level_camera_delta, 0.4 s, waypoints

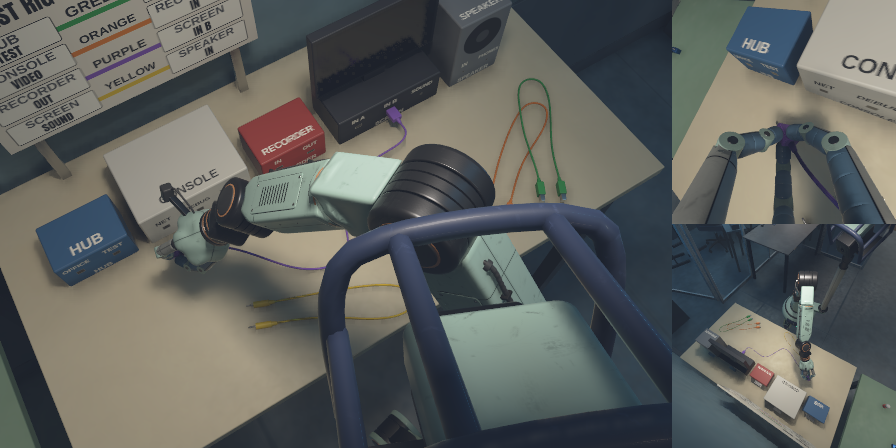R -300 1014 427, -62 78 6, 73 55 42, 8, tips 0 -10 145, 11 5 146, -12 6 145. Base. Camera 1113, -2 90 43, 100 2 0

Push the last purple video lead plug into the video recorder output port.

R597506551546531486492t500505498i485496492m514496493 B500500500
